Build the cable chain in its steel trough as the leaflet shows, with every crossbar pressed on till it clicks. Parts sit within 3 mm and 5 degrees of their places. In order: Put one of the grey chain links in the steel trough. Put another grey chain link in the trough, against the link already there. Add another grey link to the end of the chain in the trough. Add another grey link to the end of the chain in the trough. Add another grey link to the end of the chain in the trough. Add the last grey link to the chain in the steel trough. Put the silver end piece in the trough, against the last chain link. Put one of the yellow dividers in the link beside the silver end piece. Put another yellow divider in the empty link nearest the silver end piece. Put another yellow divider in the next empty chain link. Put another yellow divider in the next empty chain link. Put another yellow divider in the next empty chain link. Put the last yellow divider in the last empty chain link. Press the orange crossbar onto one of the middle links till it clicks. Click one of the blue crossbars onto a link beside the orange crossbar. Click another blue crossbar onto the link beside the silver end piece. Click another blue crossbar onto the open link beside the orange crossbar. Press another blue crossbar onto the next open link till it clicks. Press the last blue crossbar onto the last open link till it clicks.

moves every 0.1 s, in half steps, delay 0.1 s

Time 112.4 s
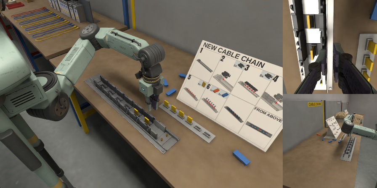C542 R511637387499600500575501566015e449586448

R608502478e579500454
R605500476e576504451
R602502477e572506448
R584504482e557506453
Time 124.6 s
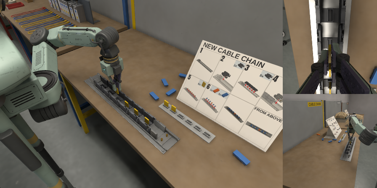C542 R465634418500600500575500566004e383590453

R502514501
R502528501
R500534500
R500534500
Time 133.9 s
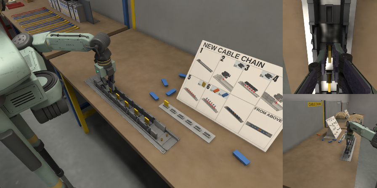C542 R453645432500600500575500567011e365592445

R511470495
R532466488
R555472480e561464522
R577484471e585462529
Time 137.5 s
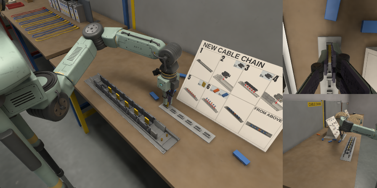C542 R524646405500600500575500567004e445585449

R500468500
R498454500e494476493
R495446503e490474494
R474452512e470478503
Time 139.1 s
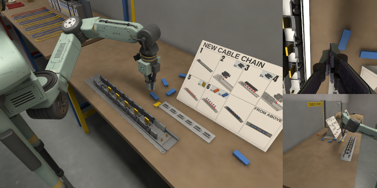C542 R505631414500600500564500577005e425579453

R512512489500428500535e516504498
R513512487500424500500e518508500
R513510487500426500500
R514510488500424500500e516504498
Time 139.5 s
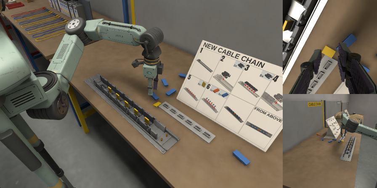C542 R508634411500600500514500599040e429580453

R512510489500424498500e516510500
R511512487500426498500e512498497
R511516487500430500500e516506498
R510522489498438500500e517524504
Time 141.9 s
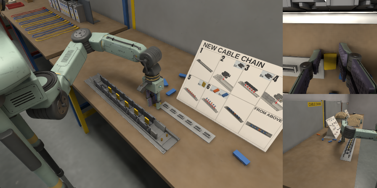C542 R510652407507599492434511574026e428594457

hold
hold
hold
R500492500
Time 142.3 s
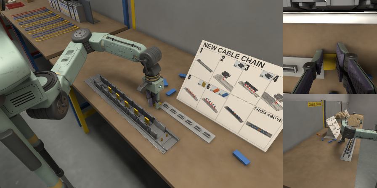C542 R510652407507599492434511574023e428594457

R500480500e499484496
R500468500
R500462498
R500466500
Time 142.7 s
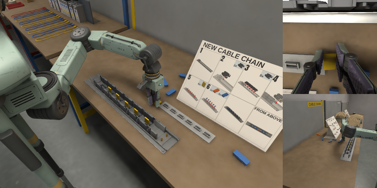C542 R510647407507599492434511574023e427590456

R500472500
R500486500
hold
hold
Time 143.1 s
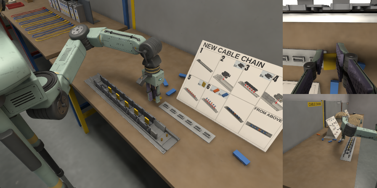C542 R510642407507599492434511574023e427589456

hold
hold
R500484500505500503500
R499466502508500508500
R499460506509510510500
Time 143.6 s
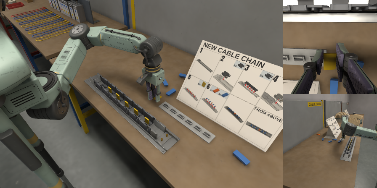C542 R510638407504600495434507575023e429586454

R501462514510522508500e516472488
R505472528507540504500e507488494
R508484539505558503500e501512504
R507496548502568501500e498526509
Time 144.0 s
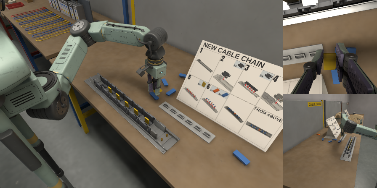C542 R511632413500600500459500591023e431584453

R508500550502572500500e496526509
R507500548502574500500e498528509
R507500548502576500500e496520507
R510502549500574500500e490494500
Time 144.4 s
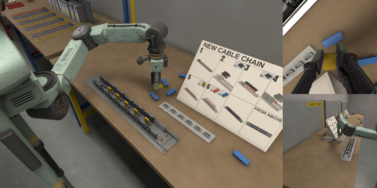C542 R513632423500600500514500599023e430590455

R507500548500572500500e490494500
R507498548502574500500e495510503
R508500550502576500500e494502501
R508502550502574500500e494492499
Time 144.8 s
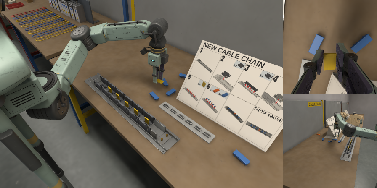C542 R515632434500600500565500576023e429590456

R507500548502574500500e496500501
R509498547502574500500e505514503
R510500549500574500500e505516503
R507502548500574500500e500492498
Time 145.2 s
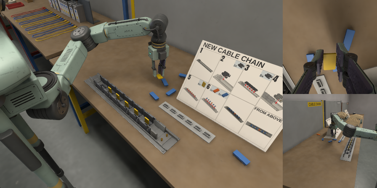C542 R517632445500600500595500530023e429591456

R507500548502576500500e499484496
R507498548502574500500e504498499
R508500550500576500500e511514502
R508502550500576500500e511514502
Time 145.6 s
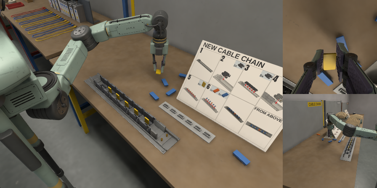C542 R518632456500600499596500473023e430591456

R507500548502574500500e510510500
R508500543502566500500e508506498
R508500539502560500500
R505500528500544500500
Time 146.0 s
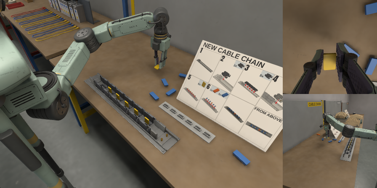C542 R520632465500600500571500429023e433593456

R503500520500530500500
R502500510502514500500
R500500502
hold
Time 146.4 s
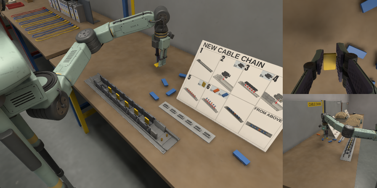C542 R520632468500600500560500420023e434593455

hold
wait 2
B498500500
B491502500
B481504500
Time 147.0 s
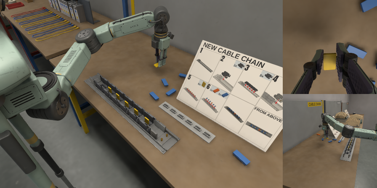C542 R519633467500600500560500420023e432593455

B471506500
B462508500
B454510500
B447511500
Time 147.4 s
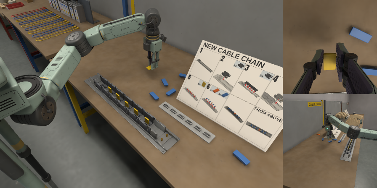C542 R505632459500600500560500420023e418593447

B442512499
B437513499
B436513500
B434513500
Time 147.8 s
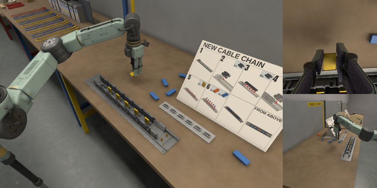C542 R481632445500600500560500420023e394593433

B436513500
B438513500
B440513500
B446511500
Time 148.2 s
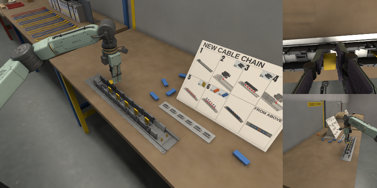C542 R456632431500600500560500420023e370593418

B453510500
B461508500
B469506500
B479504500
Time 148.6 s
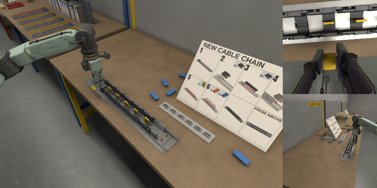C542 R440632421500600500560500420023e354593409

B489503499
hold
hold
hold
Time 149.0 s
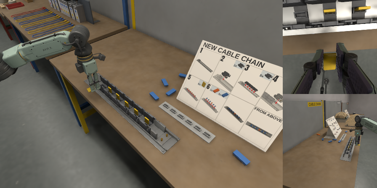C542 R438632420500600500560500420023e352593408

hold
hold
R500502500508500490500
R500504500517500477500
R498504499526500465500
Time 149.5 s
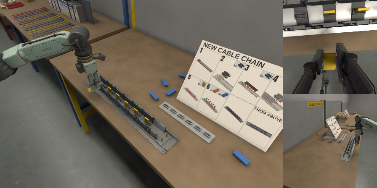C542 R438633420505600505560501420023e346594409

R498506499534500453500e395522517
R496506499540500445500
R495506497541502441500
R497506495543502440500
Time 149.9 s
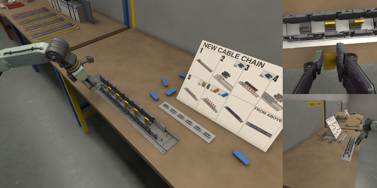C542 R438634420540586531561501420023e323602412

R497506495545500440500
R497504495544502442500
R495504495542502443500
R495506495540500445500
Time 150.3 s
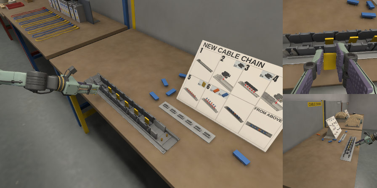C542 R437635418571547553560500420023e306623409

R495510495539500447500
R495524495533500457500
R495542497522500472500
R498550499511500485500
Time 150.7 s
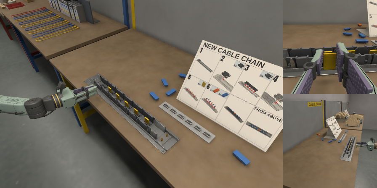C542 R436638417580505559559499420023e298652397

R500546500505500495500
R500530502
hold
R500506502
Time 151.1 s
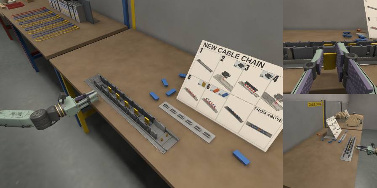C542 R435646417581499559559500419023e297659393

R500502502
hold
hold
R500506500499500502500
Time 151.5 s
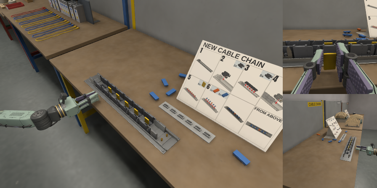C542 R436646417581500559559500419023e297659393

R500514500
R500514500e502510493
R500508502e502512493
R500504500
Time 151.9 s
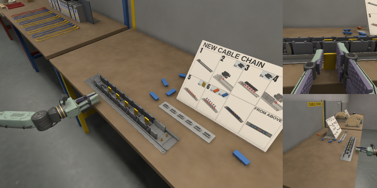C542 R436649417581501559559500419023e297660392

R500502500500500500514
hold
hold
hold
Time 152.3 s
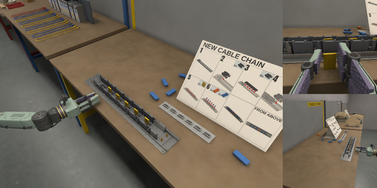C542 R436649417581501559559500419037e297660392

R498498499
R490498492
R483496488
R480490484497500505500
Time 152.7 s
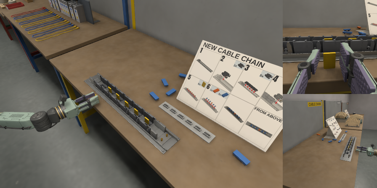C542 R433648415580501559559500420037e295660392

R480480484494500508500
R486464491491498513500
R493456498484496520500
R505462505475490533500
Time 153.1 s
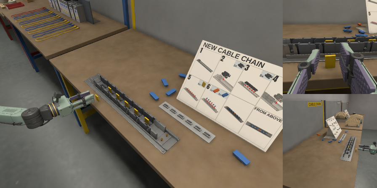C542 R430642413579514560561499420037e295647399

R518470514465482541500
R525478519458474545500
R525484517456468546500
R517490512456456538500
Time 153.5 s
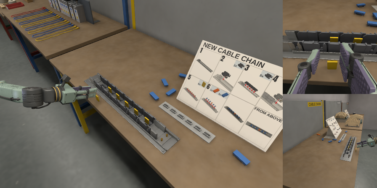C542 R435636417556555562574500433037e318623411

R510498508458446529500
R505506505462442522500
R505508503463438517500e582394490
R503508503464436513500e558362484
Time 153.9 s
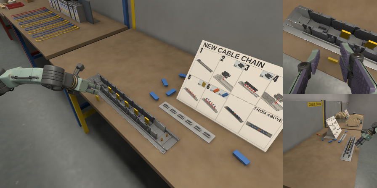C542 R436637418518581556595500470037e342608411

R501504504465436507500e548396478
R503508503461438501500e540432478
R505506503460438495493e530446480
R506504501463438491500
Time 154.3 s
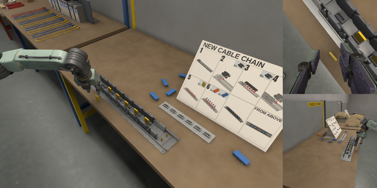C542 R437638419494594534598500518037e351590407

R505504503464438488500e516516500
R507508502465442484500
R507506502471448482500e492524508
R502504501480460486500
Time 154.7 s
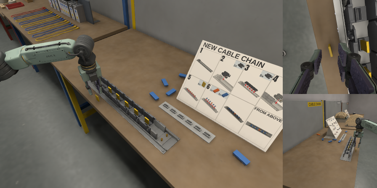C542 R438639419496600506581500559030e353594407

R502502501487474491500
hold
R500500502500496498500
R500500500
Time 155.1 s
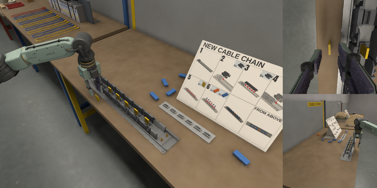C542 R439639419499600500573501569030e351596408

hold
R500504500500500500489
R500518498
R500532498500498498500
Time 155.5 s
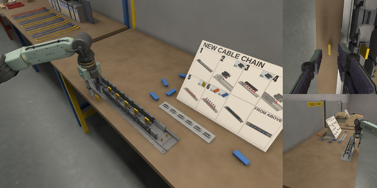C542 R439641419500600500572500569023e351597408

R500536500e491512504
R498530500500498500500e497508503
R500516498
hold
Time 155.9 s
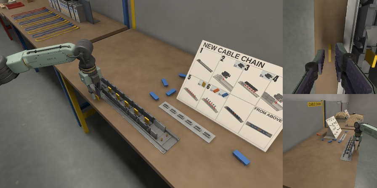C542 R439647419500600500571500570019e350600409

hold
R500500500500500500481
hold
hold
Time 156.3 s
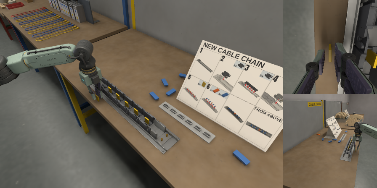C542 R439647419500600500571500570011e350600409

hold
hold
hold
R500498500
